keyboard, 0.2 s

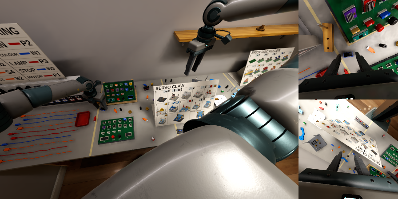R 236 365 464, 0 100 0, -84 0 -55, 50. L -368 666 402, 0 100 0, 98 0 -19, 60. Base. Head -33 54. Camera 698, 0 81 58, 100 0 0

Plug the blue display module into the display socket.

L> d1 f8
